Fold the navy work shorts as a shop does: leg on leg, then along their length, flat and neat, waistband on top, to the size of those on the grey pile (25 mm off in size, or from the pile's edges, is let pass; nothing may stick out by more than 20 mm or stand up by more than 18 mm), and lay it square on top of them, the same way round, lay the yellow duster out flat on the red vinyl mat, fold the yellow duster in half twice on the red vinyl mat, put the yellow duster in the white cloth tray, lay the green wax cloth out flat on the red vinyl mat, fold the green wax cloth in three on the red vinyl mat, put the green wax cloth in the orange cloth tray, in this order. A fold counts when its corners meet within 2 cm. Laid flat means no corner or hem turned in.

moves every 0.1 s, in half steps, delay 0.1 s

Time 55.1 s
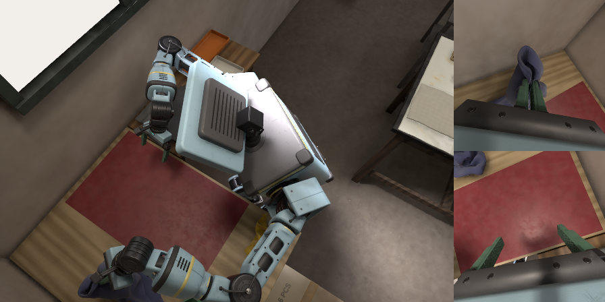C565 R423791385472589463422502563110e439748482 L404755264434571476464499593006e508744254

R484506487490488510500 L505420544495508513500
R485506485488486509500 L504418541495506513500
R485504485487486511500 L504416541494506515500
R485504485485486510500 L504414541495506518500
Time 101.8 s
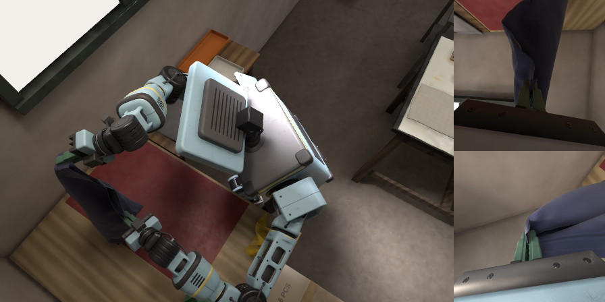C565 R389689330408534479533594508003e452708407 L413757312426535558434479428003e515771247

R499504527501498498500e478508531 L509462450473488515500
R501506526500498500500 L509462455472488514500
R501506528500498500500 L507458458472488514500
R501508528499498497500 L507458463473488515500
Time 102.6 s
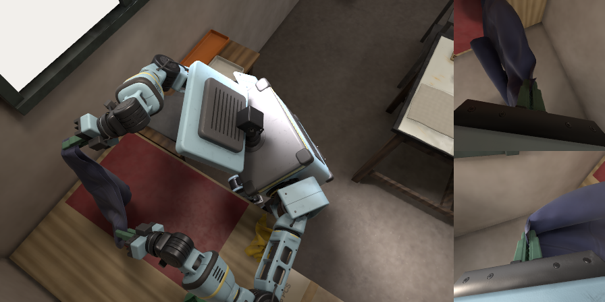C565 R389691343410537476535593510003e445710421 L417739294411536527455438436003e523758243

R507508529500498496500 L507452488470490500500e491452511
R507508529500498496500 L507452488470492497500
R508510530500498496500 L507450488469492494500
R510512531502498497500 L505448487469490494500
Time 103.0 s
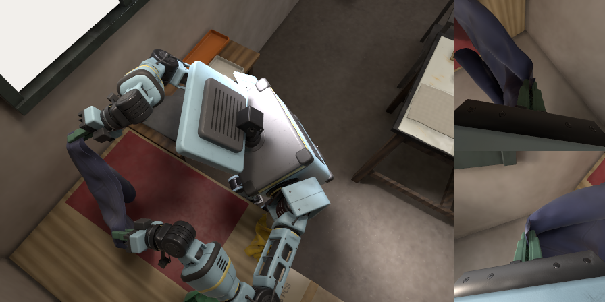C565 R391693349412539475538592511003e443711428 L418728291410541512459425449003e521748245

R509512533503500495500 L506446490469490494500
R509510533501500494500 L506446490467490493500
R511510534500498496500 L506442490467490493500
R513512535502498497500 L505440491469490494500
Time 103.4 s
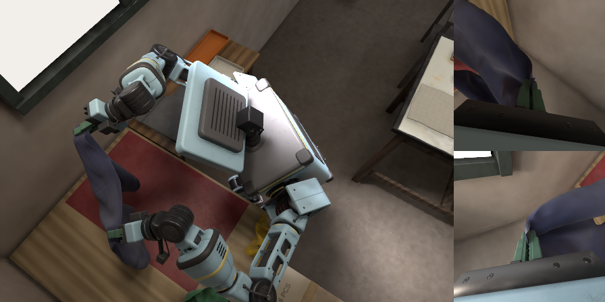C565 R393696356413543474541590513003e441712435 L420717289412547495458416465003e517737250

R513514535502498497500 L504438493468490496500
R512512532500500496500 L502438492470490497500
R510510526500500496500 L502450492475492495500
R507508520 L501464494481494496500
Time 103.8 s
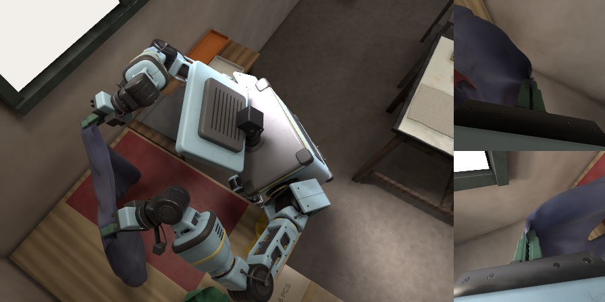C565 R395699363415545474543589514003e440714443 L420703287415547478456412481003e514725258

R504506509501500498500 L499482497
L500494500
R500498500
hold
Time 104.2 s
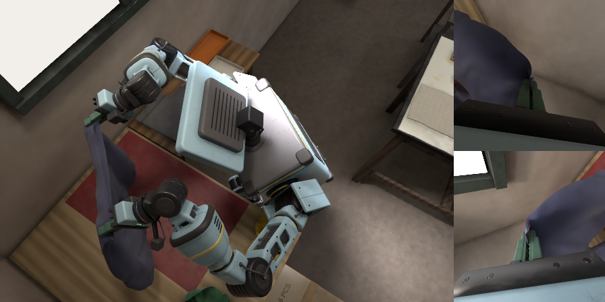C565 R396700365415546474544589514003e440715445 L420700286416547473455412486003e513721262

hold
hold
hold
hold
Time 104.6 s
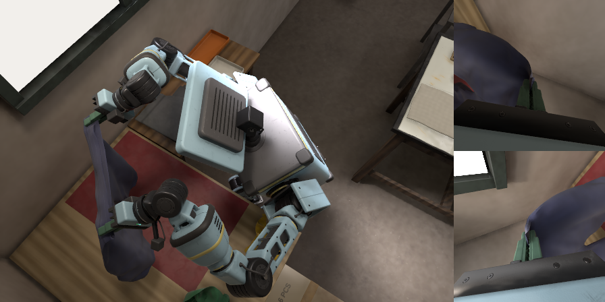C565 R396700365415546474544589514003e440715445 L420700287416547474455412486003e513721261

hold
hold
hold
hold
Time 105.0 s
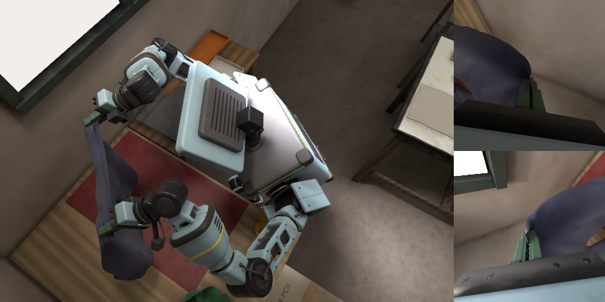C565 R396700365415546474544589514003e440715445 L420700287416547474455412486003e513721261

hold
hold
hold
hold
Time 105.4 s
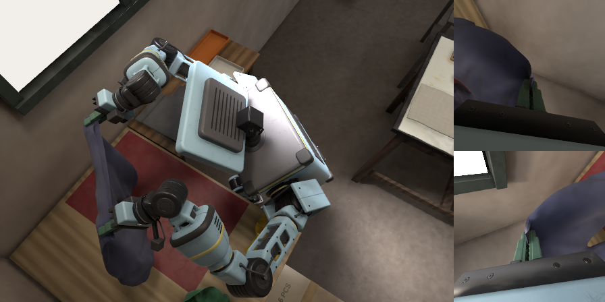C565 R396700365415546474544589514003e440715445 L420700286416547474455412486003e513721261

hold
hold
hold
hold
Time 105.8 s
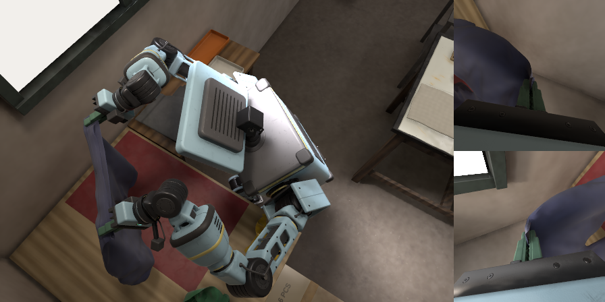C565 R396700365415546474544589514003e440715445 L420700286416547474455412486003e513721261

hold
hold
hold
hold
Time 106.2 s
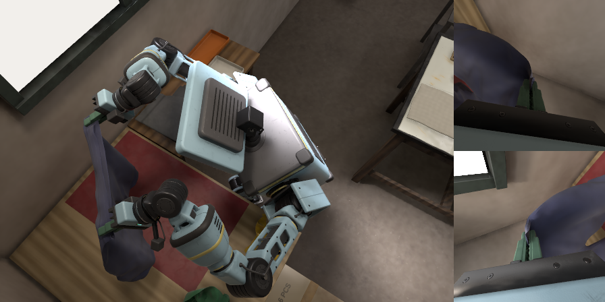C565 R396700365415546474544589514003e440715445 L420700286416547474455412486003e513721261

hold
hold
hold
hold
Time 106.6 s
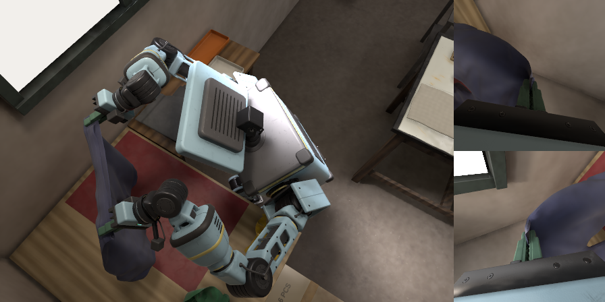C565 R396700365415546474544589514003e440715445 L420700286416547474455412486003e513721261

hold
hold
hold
hold
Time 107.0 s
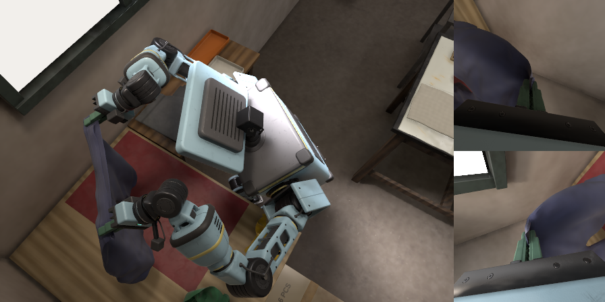C565 R396700365415546474544589514003e440715445 L420700286416547474455412486003e513721261

hold
hold
hold
hold
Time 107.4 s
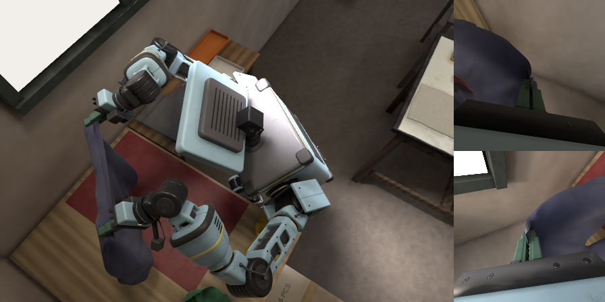C565 R396700365415546474544589514003e440715445 L420700286416547474455412486003e513721261

hold
hold
hold
hold
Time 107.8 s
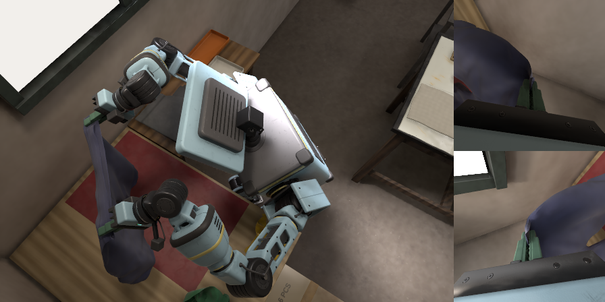C565 R396700365415546474544589514003e440715445 L420700286416547474455412486003e513721261

hold
hold
hold
hold
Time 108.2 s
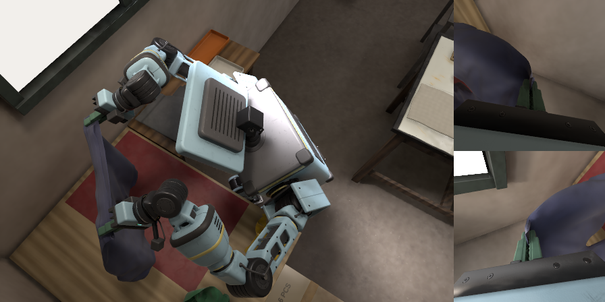C565 R396700365415546474544589514003e440715445 L420700286416547474455412486003e513721261

hold
hold
hold
hold
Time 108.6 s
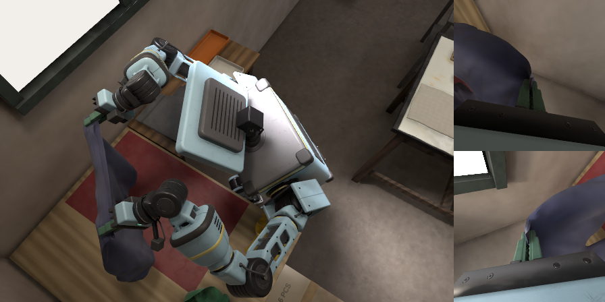C565 R396700365415546474544589514003e440715445 L420700286416547474455412486003e513721261

hold
hold
hold
hold
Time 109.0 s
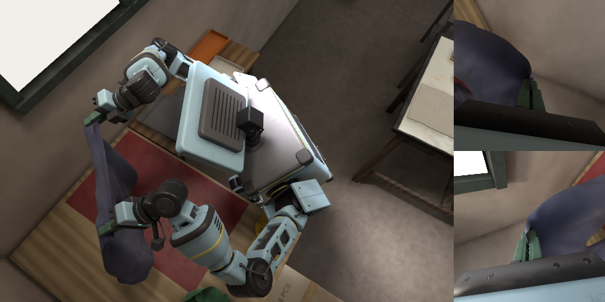C565 R396700365415546474544589514003e440715445 L420700286416547474455412486003e513721261

hold
hold
hold
hold
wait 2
